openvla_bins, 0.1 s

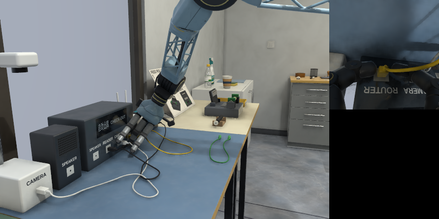R -122 116 1128, -53 82 23, -17 16 -97, 24, tips 0 -25 158, 30 124 157, 0 22 160, -30 125 157. Camera 382, -1 -98 -21

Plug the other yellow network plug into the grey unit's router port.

127 128 128 129 127 127 41 128 128 128 128 128 128 128 128 128 128 128 128
